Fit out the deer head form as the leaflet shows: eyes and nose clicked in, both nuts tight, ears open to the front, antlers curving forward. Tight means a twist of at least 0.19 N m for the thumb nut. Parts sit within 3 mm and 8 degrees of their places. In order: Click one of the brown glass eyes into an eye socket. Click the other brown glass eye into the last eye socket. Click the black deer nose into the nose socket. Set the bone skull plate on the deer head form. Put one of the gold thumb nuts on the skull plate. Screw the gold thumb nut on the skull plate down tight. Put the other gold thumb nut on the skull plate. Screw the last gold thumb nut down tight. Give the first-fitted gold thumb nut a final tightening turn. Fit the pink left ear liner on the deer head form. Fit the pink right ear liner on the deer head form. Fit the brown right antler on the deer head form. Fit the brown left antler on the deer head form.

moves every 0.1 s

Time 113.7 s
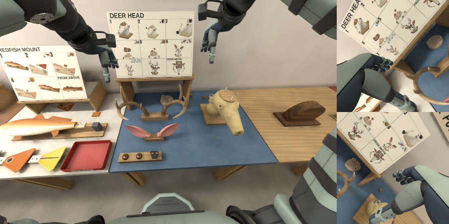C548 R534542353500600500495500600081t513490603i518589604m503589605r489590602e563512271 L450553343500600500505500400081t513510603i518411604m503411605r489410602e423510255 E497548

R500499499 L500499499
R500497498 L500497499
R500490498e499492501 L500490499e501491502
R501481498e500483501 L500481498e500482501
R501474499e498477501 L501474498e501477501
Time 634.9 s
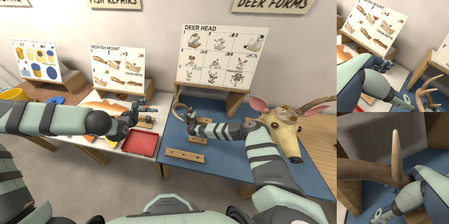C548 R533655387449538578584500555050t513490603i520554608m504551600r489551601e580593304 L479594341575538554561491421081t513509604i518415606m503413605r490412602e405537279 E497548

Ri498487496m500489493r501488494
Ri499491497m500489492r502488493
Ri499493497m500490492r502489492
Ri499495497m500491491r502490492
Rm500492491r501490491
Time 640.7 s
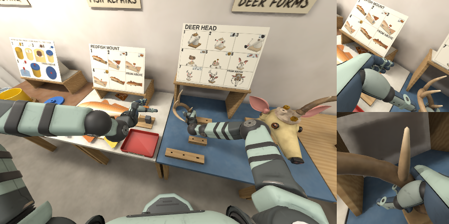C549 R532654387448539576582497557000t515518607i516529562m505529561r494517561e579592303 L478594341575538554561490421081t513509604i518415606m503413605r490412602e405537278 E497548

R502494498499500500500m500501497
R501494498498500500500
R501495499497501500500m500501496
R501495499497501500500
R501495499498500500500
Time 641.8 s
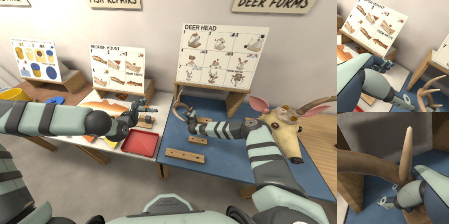C549 R532655387447542573580497560000t515518607i516529561m505529560r494517561e580591303 L479594341575538554561490421081t513509604i518415606m503413605r490412602e405537278 E497548

R501494498500498501500
R501494498500498500500
R501494498500498500500
R501494498
R501494498500499500500
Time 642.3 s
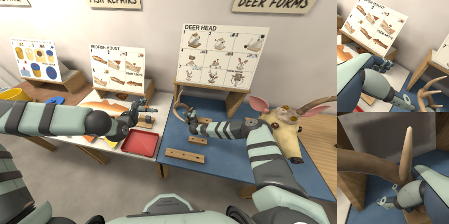C549 R532655387444541572578497563000t515518607i516529561m505529560r494517560e580590303 L479594341575538554561490421081t513509604i518415606m503413605r490412602e405537278 E497548

R501494498499499500500
hold
hold
hold
R501494499499500500500
R501495499498500499500
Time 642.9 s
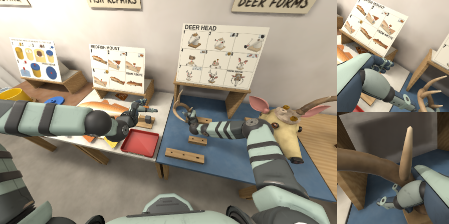C549 R531654387443542571577497564000t515518607i516529561m505529560r494516560e580590303 L479594341575538554561490421081t513509604i518415606m503413605r490412602e405537278 E497548

R501495499
R501498499497500499500e503503498
hold
R500499499497500499500i500501497r500499498
hold
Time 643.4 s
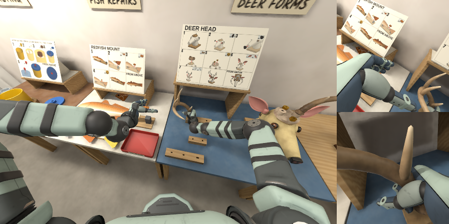C549 R531655388444545569577498564000t515518607i516530561m505529560r494516560e582591303 L479594341575538554561491421081t513509604i518415606m503413605r490412602e405538279 E497548

hold
hold
hold
R500498498499499500500
R500497497
R500496497500499500500
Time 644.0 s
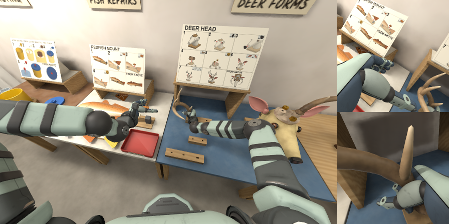C549 R531655387443546568576498565000t515518607i516530561m505529560r494516559e582590303 L479594341575538554561490421081t513509604i518415606m503413605r490412602e405538279 E497548

R499495498500499500500
R499494498
R500493498
R500493498
R500493498
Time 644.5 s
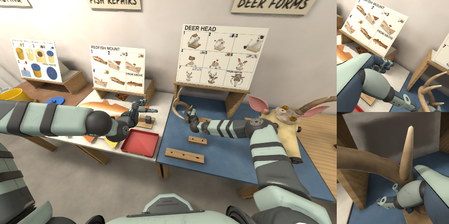C549 R531652387442545568575497566000t515518607i516530561m505529560r494516559e583589303 L479594341575538554561491421081t513509604i518415606m503413605r490412602e405538279 E497548

R500494498
R500496498500500500500
hold
hold
R501497499
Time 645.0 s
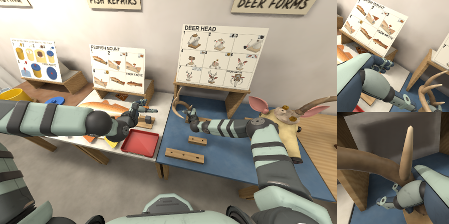C549 R531651387442545568575497566000t515518607i516530561m505529560r494516559e583588303 L479594341575538554561491421081t513509604i518415606m503413605r490412602e405538279 E497548

R501494499
R501492498
R500492498
R500493498
R500492499
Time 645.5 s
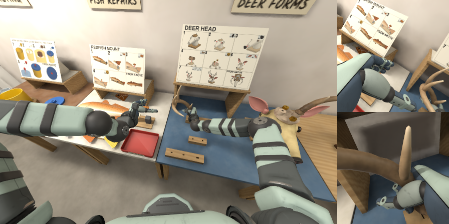C549 R531649387442545568575497566000t515518607i516530561m505529560r494516559e584587303 L479594341575538554561491421081t513509604i518415606m503413605r490412602e405538279 E497548

R500491499
R499492500m500501497
R500494499r500499498
Rm500501496
hold
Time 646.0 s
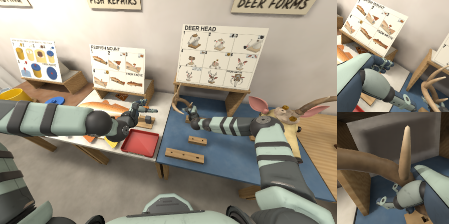C549 R531646387442545568575497566000t515518607i516530561m505529560r494515558e585585302 L479594341575538554561491421081t513509604i518415606m503413605r490412602e405538279 E497548

R500499499499500500500
hold
hold
E498500
E482498
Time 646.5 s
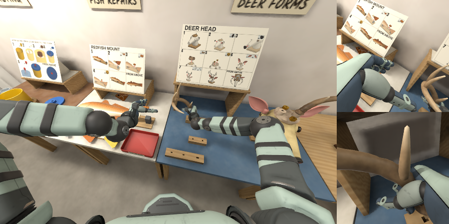C549 R531646388442546568575497566000t515518607i516530561m505529559r494515557e585585303 L478594341575538554561491421081t513509604i518415606m503413605r490412602e405538279 E497548

E454494
E419489
E389485
E372483
E373483
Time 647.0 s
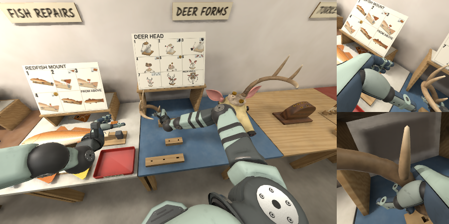C545 R466647387420546539543497590000t515518607i516530561m505529559r494515557e549586330 L436595323548538579587491452081t513509604i518415606m503413605r490412602e393539237 E474545

E390485
E422490
hold
hold
hold
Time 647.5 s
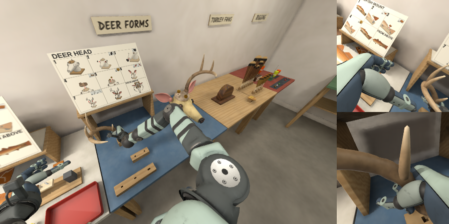C542 R407648361411546505504497600000t515518607i516530561m505529559r494515557e506587341 L404596291513538592599491490081t513509604i518415606m503413605r490412602e399540194 E450542

hold
hold
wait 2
R502494499
R504488499
R505482499500500501500
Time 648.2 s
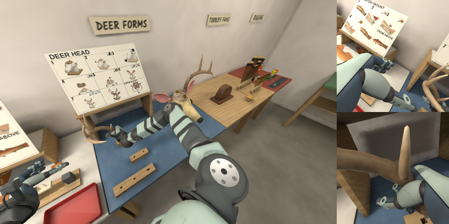C542 R407646360411546504503497600000t515518607i516530561m505529559r494515557e506586342 L404596290512538592599491491081t513509604i518415606m503413605r490412602e399540194 E450542

R505477499
R506473501
R508470502
R510471502499499501500
R512470502
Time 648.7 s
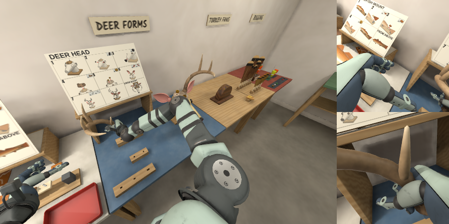C542 R411632361410544503503498600000t515518607i516530561m505529559r494515557e513579344 L404596290512538592599491491081t513509604i518415606m503413605r490412602e399540194 E450542

R513471502
R513471502500500501500
R514472502
R515471503
R516472504500499500500e522493501
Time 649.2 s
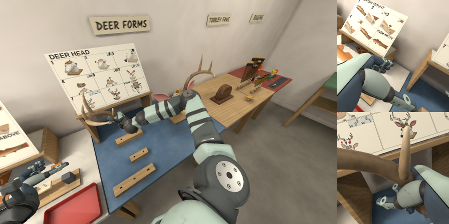C542 R417618363410543503503497600000t515518607i516530561m505529559r494515557e524573346 L404596290512538592599491491081t513509604i518415606m503413605r490412602e399540194 E450542

R517475504
R520477506500500501500
R521477508500500501500
R523480511
R523481513
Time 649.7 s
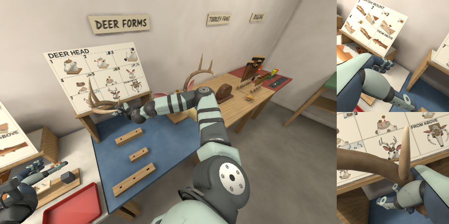C542 R428605368409542503502497600000t515518607i516530561m505529559r494515557e537569345 L404595290512538592599491491081t513509604i518415606m503413605r490412602e399539193 E450542

R523481512
R523481511500500501500
R523481510
R523482510
R523482510500499500500
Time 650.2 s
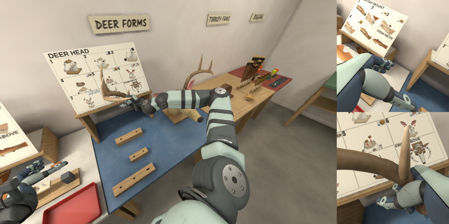C542 R439597374409541503502497600000t515518607i516530561m505529559r494515557e551569343 L404595290512538592599491491081t513509604i518415606m503413605r490412602e399539193 E450542

R523483510
R523482510
R523483511
R523486513
R523490514
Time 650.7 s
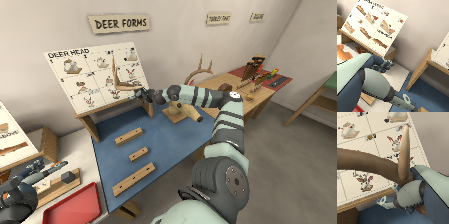C542 R451589381409541503501496600000t515518607i516530561m505529559r494515557e562571339 L404595290512538592599491491081t513509604i518415606m503413605r490412602e399539193 E450542

R524494515500500500500
R525496516
R525497517
R525497517
R524497516
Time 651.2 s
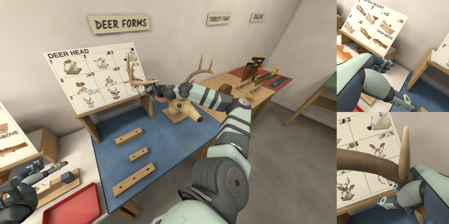C542 R464588390409541502501496600000t515518607i516530561m505529559r494515557e570576335 L404595290512538592599491491081t513509604i518415606m503413605r490412602e399539193 E450542

R525497516
R525498517
R526499517
R526498517
R525497517
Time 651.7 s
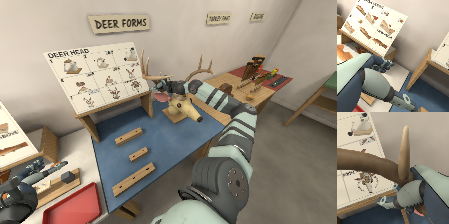C542 R477588399409541503501496600000t515518607i516530561m505529559r494515557e575580331 L404595290512538592599491491081t513509604i518415606m503413605r490412602e399539193 E450542

R524497517
R524498517
R524499517
R524501518
R523502517
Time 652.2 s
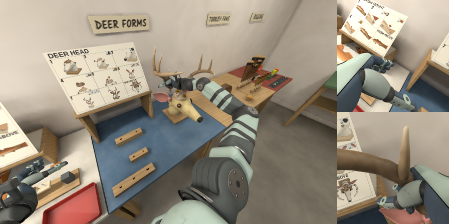C542 R489588409409541502501496600000t515518607i516530561m505529559r494515557e577581329 L404595290512538592599491491081t513509604i518415606m503413605r490412602e399539193 E450542

R522504517
R521505517
R519505516
R515508511
R511511506
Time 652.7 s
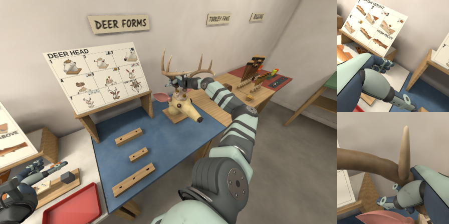C542 R499593418409541502501496600000t515518607i516530560m505529559r494515557e577581330 L404595290512538592599491491081t513509604i518415606m503413605r490412602e399539193 E450542

R507511502
R503507500
R501504498
hold
hold
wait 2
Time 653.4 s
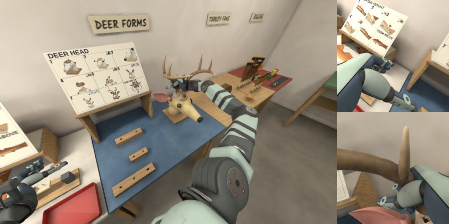C542 R500596418409541503501496600000t515518607i516530560m505529559r494515557e577582329 L404595290512538592599491491081t513509604i518415606m503413605r490412602e399539193 E450542

hold
R499497498
hold
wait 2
R501499497
R501500497500499501500e500496500
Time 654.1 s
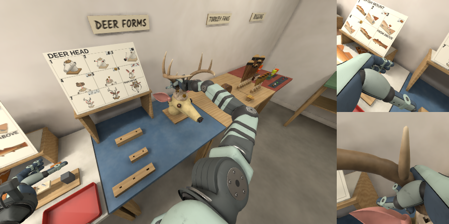C542 R500596418409541502501496600000t515518607i516530560m505529559r494515557e577582329 L404595290512538592599491491081t513509604i518415606m503413605r490412602e399539193 E450542

R501502497
R500502497
R500502497
R500502498
R501503498
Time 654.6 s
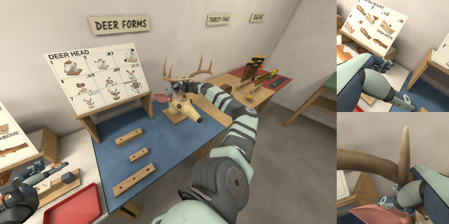C542 R500599418409540502500496600000t515518607i516530560m505529559r494515557e578583329 L404596290512538592599491491081t513509604i518415606m503413605r490412602e398540193 E450542

R501502498
R500502498
R500503498
R500504498
R501503498
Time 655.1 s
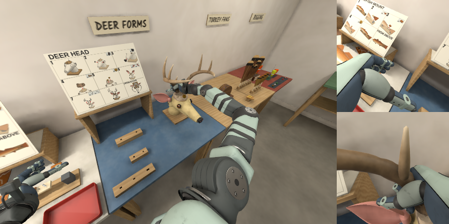C542 R500602418409540502500496600000t515518607i516530560m505529559r494515557e578583329 L404596290512538592599491491081t513509604i518415606m503413605r490412602e398540193 E450542

R501501498
hold
hold
R500500498
R500502498
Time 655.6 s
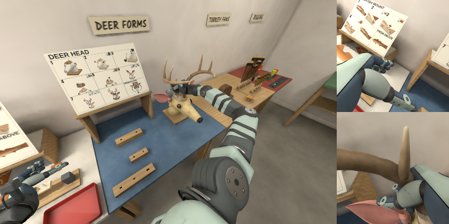C542 R500603418409540502500496600000t515518607i516530560m505529559r494515557e578583329 L404596290512538592599491491081t513509604i518415606m503413605r490412602e398540193 E450542

R500503498
R499503498
R500503498
R500503498
R501502498
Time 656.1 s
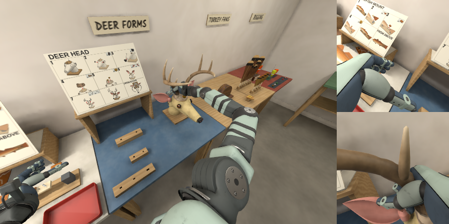C542 R500605418409540502500496600000t515518607i516530561m505529559r494515557e578583329 L404596290512538592599491491081t513509604i518415606m503413605r490412602e398540193 E450542

R500502498
R500502498
R500501498
R500501498
R500501498
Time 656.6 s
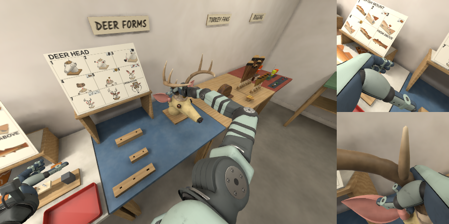C542 R499607418408540502500496600000t515518607i516530560m505529559r494515557e577583329 L404596290512538592599491491081t513509604i518415606m503413605r490412602e398540193 E450542

hold
hold
hold
R501499498i500500499m500500498
R501498498i500499500m500500499
R501498498500500501500t500499500i500501500m500501500r500501500
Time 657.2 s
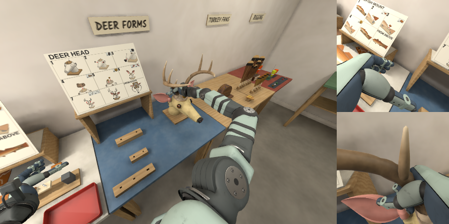C542 R500607418409541502500496600000t515518607i516529561m505529559r494515557e577583329 L404596290512538592599491491081t513509604i518415606m503413605r490412602e398540194 E450542

Ri500501500m500501500r500501501
Rt500498501r499501501
Rt500497501i500501503m500501503r499502504
R501496499t498482499i502513530m499513528r498517528
R502495499t498475496i502539542m499539542r497538539
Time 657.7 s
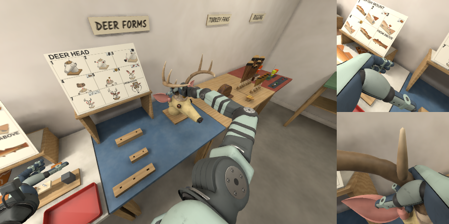C542 R500607418409540502500496600007t515511608i516531570m505530568r494519566e577583329 L404596290512538592599491491081t513509604i518415606m503413605r490412602e398540194 E450542

R503493498t498472493i502547536m499543536r496551535
R503493497t498480494i500544515m499538518r497545518
R503494497t499494498i499524502m500524505r500525506
R503496498t500502501m500516501r500519501
R504497498i500504499m500510500r500514500
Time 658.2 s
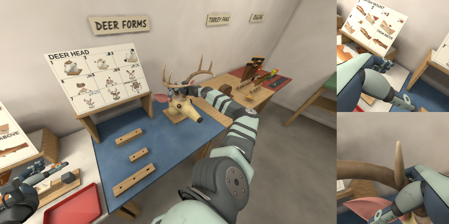C542 R501604418408540502500496600081t512486602i518585606m503582606r490575602e578584328 L404596290512538592599491491081t513509604i518415606m503413605r490412602e398540194 E450542

R504497498
Rm500503500r500507500
hold
Rm500501500
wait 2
R504497498
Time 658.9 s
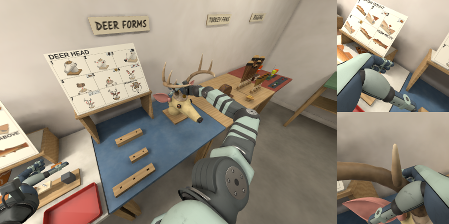C542 R502604417408540502500496600081t513489603i518587605m503588605r489588602e579584328 L404596290512538592599491491081t513509604i518415606m503413605r490412602e398540193 E450542

R508494497
R513491495
R516487494t500501500
R518484493500502500500t500502501
R520481492500503500500
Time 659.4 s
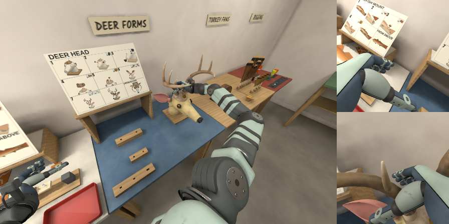C542 R509599416408540503501496600081t513490603i518587605m503588605r489588602e582586325 L404596290512538592599491491081t513509604i518415606m503413605r490412602e398540193 E450542

R521480491500503500500
R521480490500504500500
R521482488500505500500
R521484485500505500500e512504486
R520486483500505500500
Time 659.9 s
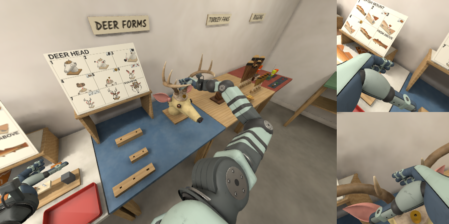C542 R521589410409540511510496599081t513491604i518587605m503588605r489588602e587588319 L404596290512538592599491491081t513509604i518415606m503413605r490412602e398540193 E450542

R520488481500505500500
R519489479500505500500
R518493477500503500500
R518496476500502500500
R518498476500502500500
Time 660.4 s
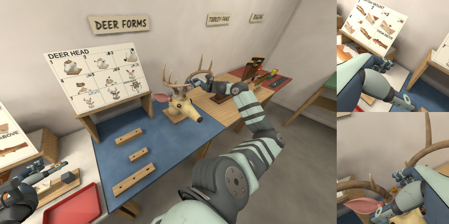C542 R530585400410540517517496598081t513491604i518587605m503588605r489588602e593593309 L404595290512538592599491491081t513509604i518415606m503413605r490412602e398540193 E450542

R518498476500503500500
R517497475500503500500
R516498474500502500500
R515499473500502500500
R515500473
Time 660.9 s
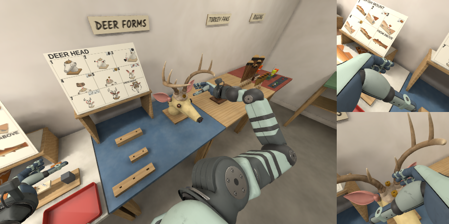C542 R539585387411540522522496597081t513491604i518587605m503588605r489588602e597598298 L403595290512538592599491491081t513509604i518415606m503413605r490412602e398540194 E450542

R514500472500501500500
R513501472500502500500
R512500473
R511500475500501500500
R510501478500501500500
